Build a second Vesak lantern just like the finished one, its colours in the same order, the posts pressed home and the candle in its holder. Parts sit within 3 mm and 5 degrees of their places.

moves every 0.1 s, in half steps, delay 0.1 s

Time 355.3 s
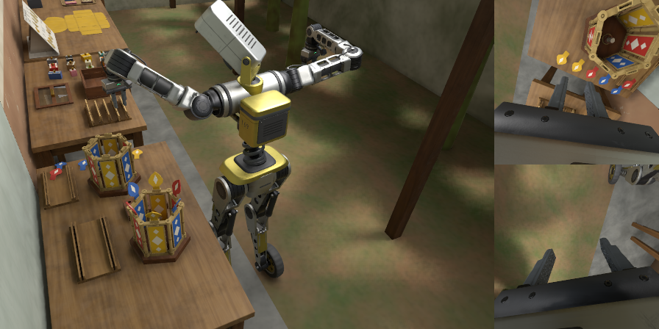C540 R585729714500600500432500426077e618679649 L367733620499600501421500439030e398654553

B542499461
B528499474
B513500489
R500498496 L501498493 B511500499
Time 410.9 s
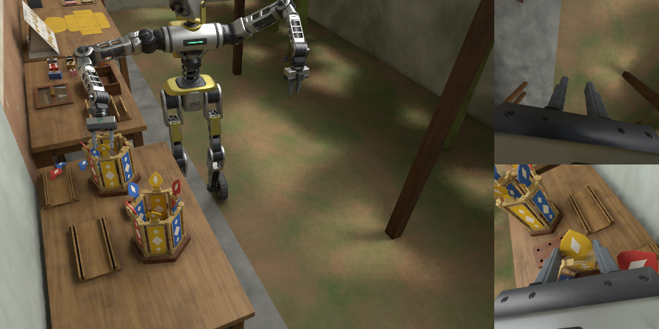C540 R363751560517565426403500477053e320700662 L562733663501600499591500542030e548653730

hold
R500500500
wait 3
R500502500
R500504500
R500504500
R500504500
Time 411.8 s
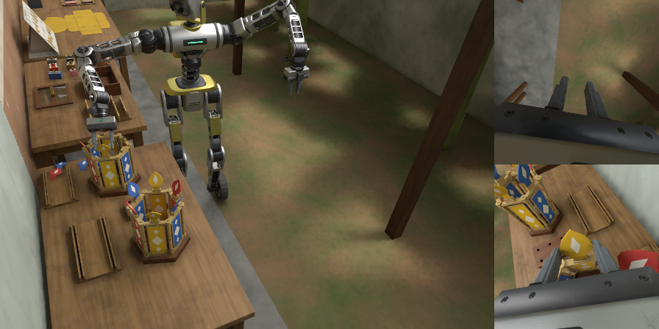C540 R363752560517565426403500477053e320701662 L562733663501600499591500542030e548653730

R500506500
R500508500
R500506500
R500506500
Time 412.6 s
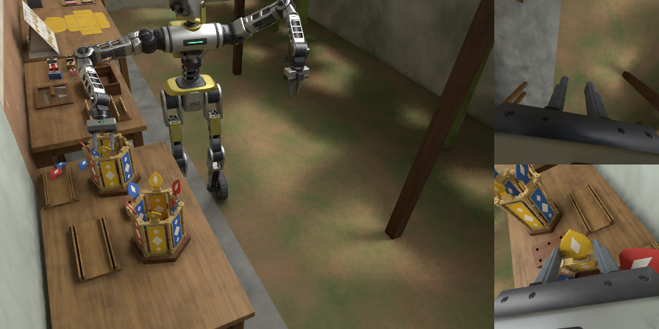C540 R363754560518565426403500477053e320701662 L562733663501600499591500542030e548653730

hold
hold
R500502500502500499515
R500502500502500499511
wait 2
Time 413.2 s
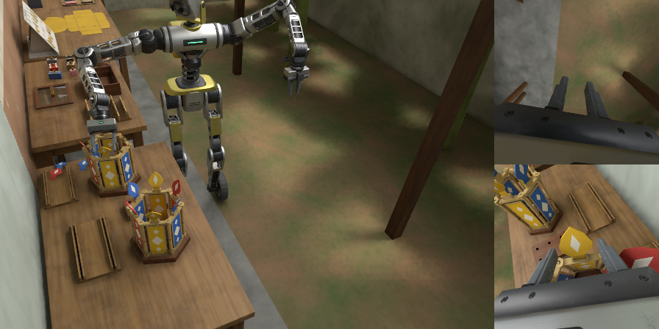C540 R363754560518566427403501477064e321701662 L562733663501600499591500542030e548653730

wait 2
R499496503
R498492505
R496484509
R499476514
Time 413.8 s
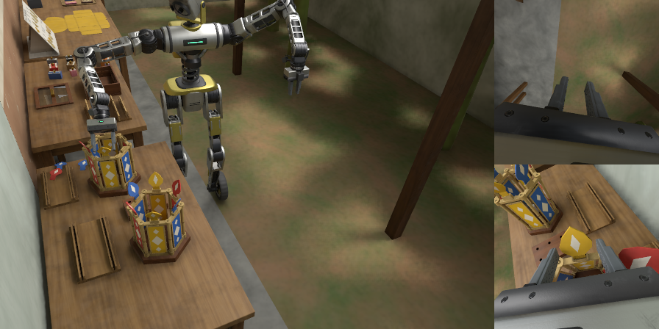C540 R363753560518566427403501477064e320701663 L562733663501600499591500542030e548653730

R498470522
R498470530499500503500
R501474545499502503500
R506480558499504503500
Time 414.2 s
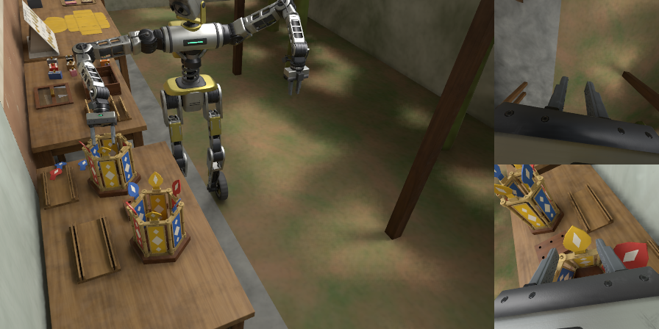C540 R362748565517566426403500477064e318698667 L562733663501600499591500542030e548653730

R508488570500504504500
R508494579501506506500
R507504582503506505500e483480545
R505514583504504503500
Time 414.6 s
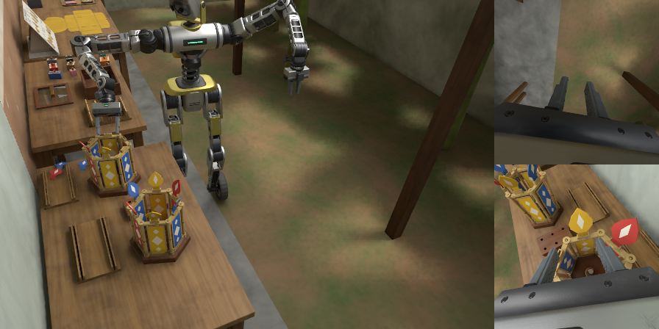C540 R363744579512566426402497481064e313692675 L562733663501600499591500542030e548653730

R502524580504504503500
R497532576504504503500
R495542573504504503500
R494548569504504503500e493492529
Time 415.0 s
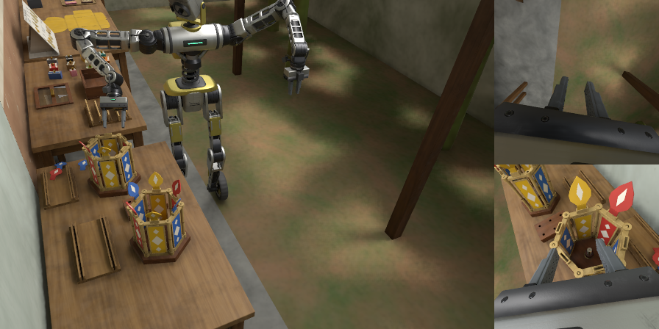C540 R364749596508567427401495484064e311688684 L562733663501600499591500542030e548654730

R490554566505502502500
R488558563
R484564560504500500500
R483566554504502500500
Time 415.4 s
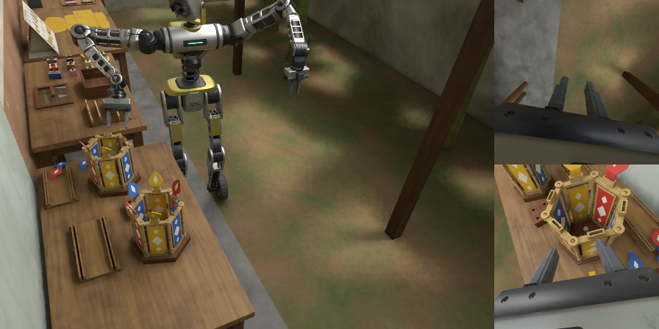C540 R362760610506569428401494485064e310686689 L562733663501600499591500542030e548654730

R480568547505500497500
R479572541505500497500
R478576532505498497500
R481578524503498496500
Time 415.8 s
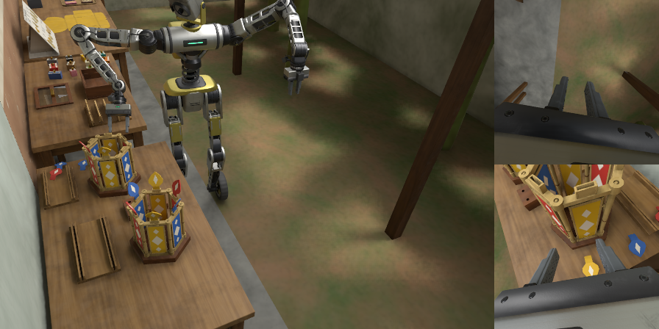C540 R358774621507572431401496486064e310687689 L562733663501600499591500542030e548654730

R479578516503498496500
R480578513503498496500
R482572509
R488564507501500497500
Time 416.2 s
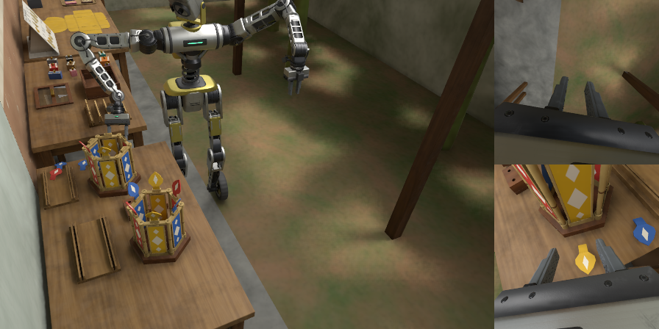C540 R354791625510573432401499484064e311693682 L562733663501600499591500542030e548654730

R493552504
R496542502
R498526501
R500516500
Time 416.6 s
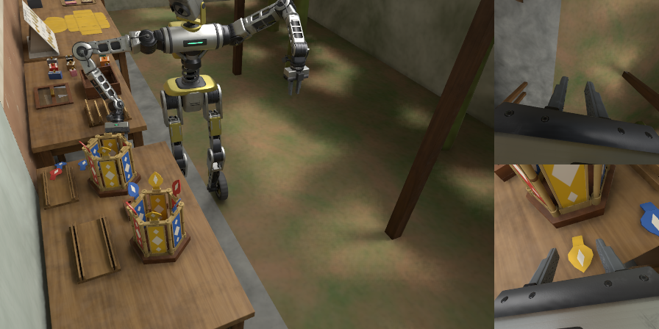C540 R352803626511573432401500484064e314699675 L562733663501600499591500542030e548654730

hold
R500502500
hold
hold
R500502500
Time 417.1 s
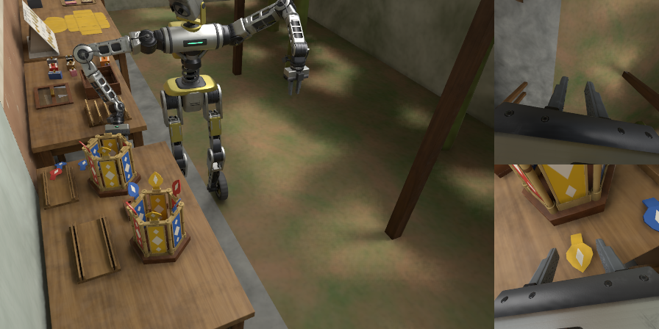C540 R352805626511573432401500484064e315701673 L562733663501600499591500542030e548654730

R500506500
R501512502500498500500
R501516502
R500520500
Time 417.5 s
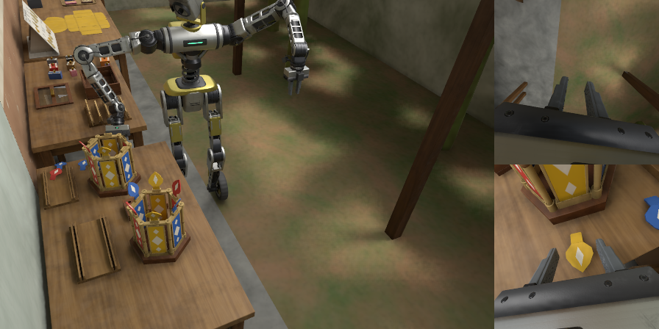C540 R352807626512573432401500483064e315701672 L562733663501600499591500542030e548654730

R500520500
R501520502
R501516502
R498514501
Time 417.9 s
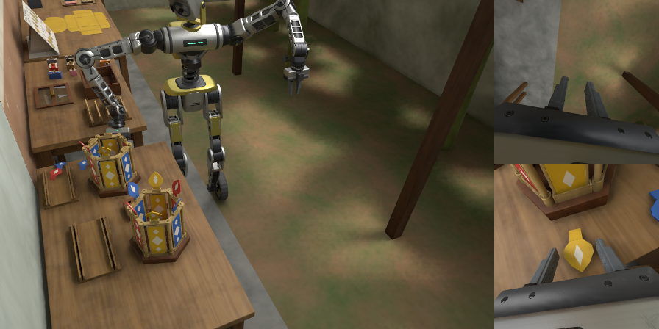C540 R352811626512573432401500483064e317705669 L562733663501600499591500542030e548654730

R498510501
R501506502
R500504500
hold
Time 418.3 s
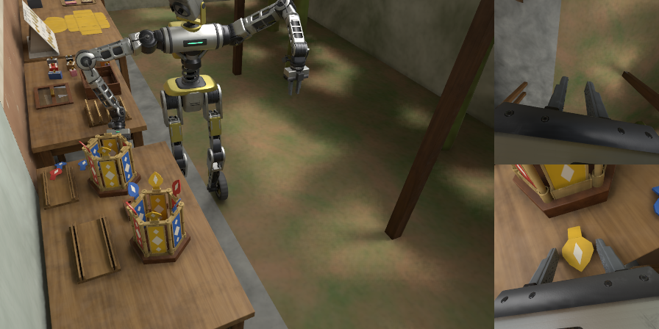C540 R352813626512573432401500483064e318706668 L562733663501600499591500542030e548654730

hold
hold
R500498500500500500496
hold
R500500500500500500496
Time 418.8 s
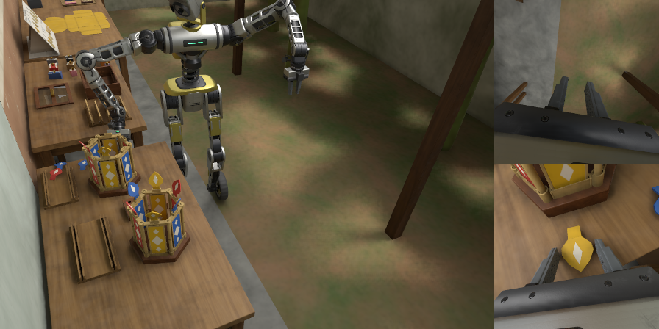C540 R352813626512573432401500483060e318706668 L562733663501600499591500542030e548654730

hold
R500500500500500500496
hold
R500500500500500500496
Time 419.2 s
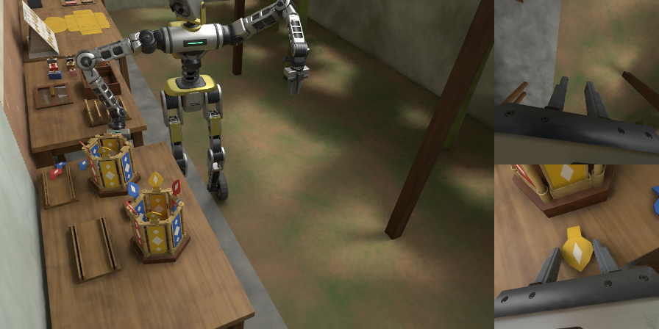C540 R352813626512573432401500483053e318706668 L562733663501600499591500542030e548654730

hold
R500500500500500500496
R500500500500500500505
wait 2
R500498500
R500492500
R500484500
R500478500
R500472500
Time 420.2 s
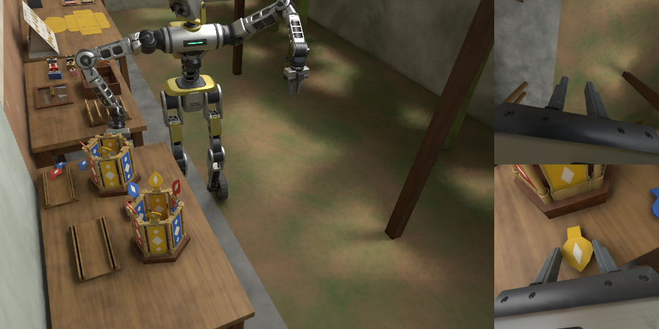C540 R352811626511573432401500483053e317705669 L562733663501600499591500542030e548654730

R497466499499498498500
R496456497496498497500
R493448495492498498500
R489440492491498496500
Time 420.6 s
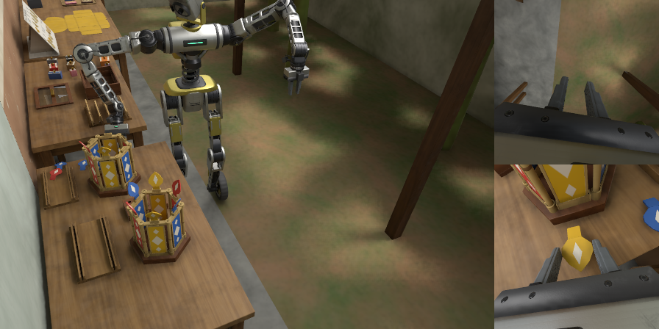C540 R351804626513572432402501482053e314700674 L562733663501600499591500542030e548654730

R485436492488496495500
R485434492488496495500
R485432492490496494500
R484432491491496496500
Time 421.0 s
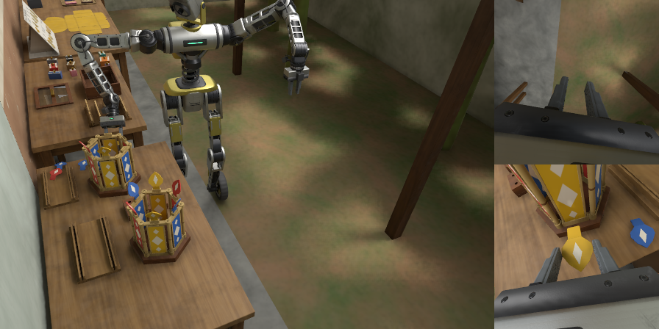C540 R348790625516566427402502480053e311691684 L562733663501600499591500542030e548654730

R484434491491496496500
R485436490495496496500
R487436489498496496500
R487436484498496496500
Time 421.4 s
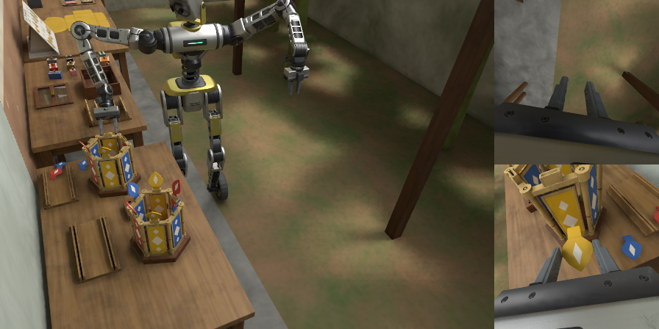C540 R345776623520562424403504477053e310682696 L562733663501600499591500542030e548654730

R486436482501496497500
R487438480505496497500
R488440477508496498500
R490442473509496500500
